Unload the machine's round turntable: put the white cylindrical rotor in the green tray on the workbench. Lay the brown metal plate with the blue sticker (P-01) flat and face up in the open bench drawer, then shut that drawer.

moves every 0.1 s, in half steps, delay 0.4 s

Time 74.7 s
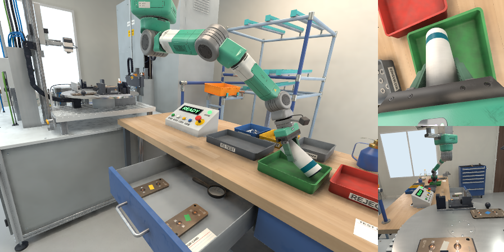C517 R607581413533590471423508437060e514481431

R502490494497494503500e504494501
R502490494499498504500e506496502
Re506496502
hold
hold
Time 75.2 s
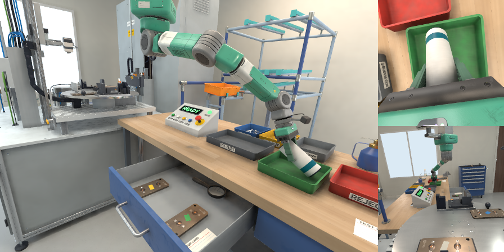C517 R607581413530590469429500430060e516481432

R501492496498502499500
R501496498
R498498499496500499500e492508493
R498500499497500497500
R496504500497500497500
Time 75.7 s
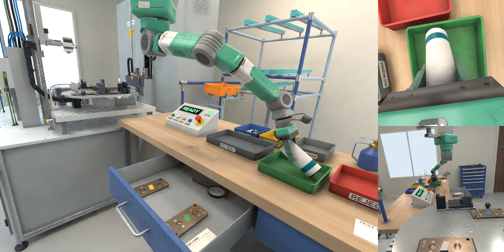C517 R607581413530590469429499429060e516481432

R497508503497500497500
R497510503497502497500
R497512503497502497500
R497512501497500497500
R497514501497500497500e489516496
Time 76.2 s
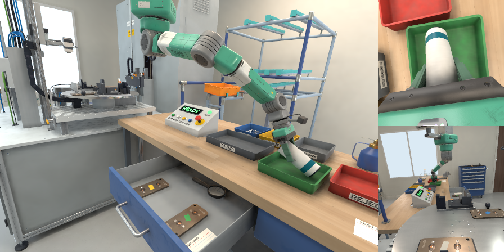C517 R606582414533588465429499429059e514482431

R498512499497500497500e488524493
R498512499497500497500e485520494
R500508500497500497500
R500502500497500497500
R501500498
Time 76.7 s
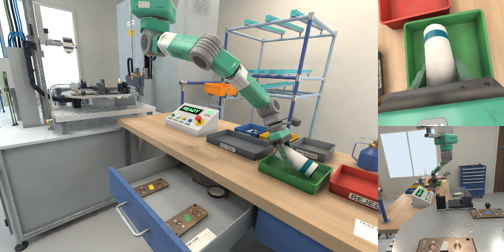C517 R605586415538584460429499430060e513486430

R501498498500500500500
R503496497499502497500
R503496497497502497500
R503496497497500497500
R503494497
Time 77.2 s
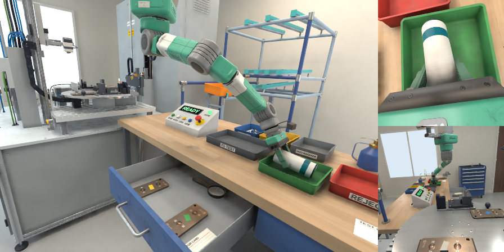C517 R604589415540581458429499429059e512489430

R503492497498500499500
hold
hold
hold
R504490495
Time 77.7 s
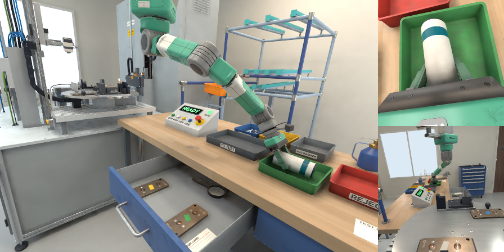C517 R604591415542579456429499430060e512490430

R504494495
hold
R503494497
R503494497
hold
hold
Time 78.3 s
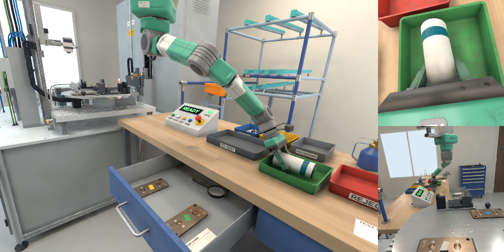C517 R604591415543579456429499430060e512491430

hold
R505492498
R505494498
R505496498
R505498498
hold
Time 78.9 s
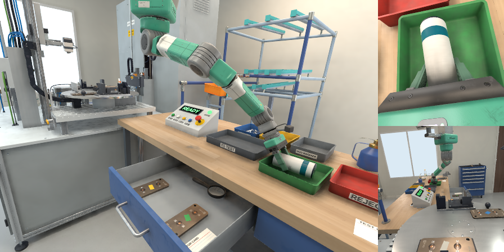C517 R604592415543579456429499430060e512492431

R505500498
hold
hold
R507514494506500502535
hold
R504512500
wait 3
R495502509
